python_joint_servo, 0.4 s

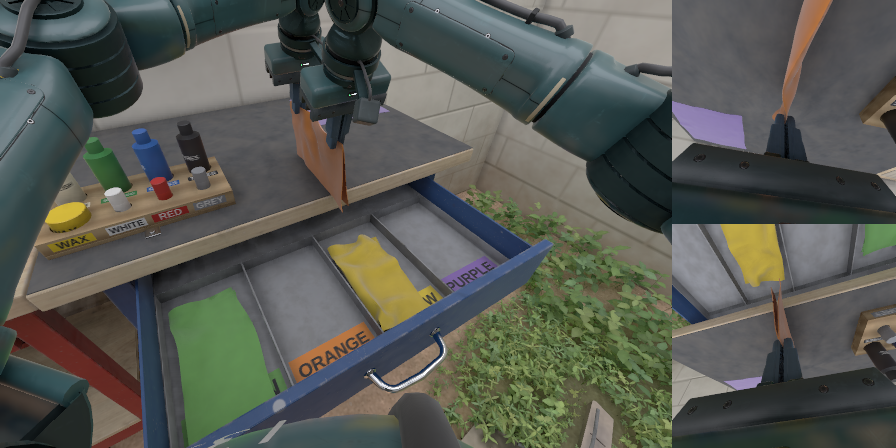R joints 100 -6 -75 61 79 -88 27, 539 132 972, 33 22 -92, -65 76 -5, 2. L joints 112 19 -109 47 93 -84 67, 673 244 971, 33 22 -92, -64 76 -5, 2. Torso joints 240. Base. Head 14 41. Camera 111 21 1175, 73 19 -66, 25 -97 0
right.servo_j([1.746, -0.111, -1.303, 1.070, 1.374, -1.531, 0.466])
right.gripper.move(0.002)
left.servo_j([1.961, 0.332, -1.905, 0.825, 1.628, -1.468, 1.162])
left.gripper.move(0.002)
torso.move(0.240)
base.move(0.000, 0.000, 0.000)
head.move(0.251, 0.721)

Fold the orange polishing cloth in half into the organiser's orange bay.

right.servo_j([1.773, 0.039, -1.314, 1.364, 1.417, -1.629, 0.557])
right.gripper.move(0.004)
left.servo_j([2.028, 0.432, -1.868, 1.134, 1.645, -1.483, 1.417])
left.gripper.move(0.004)
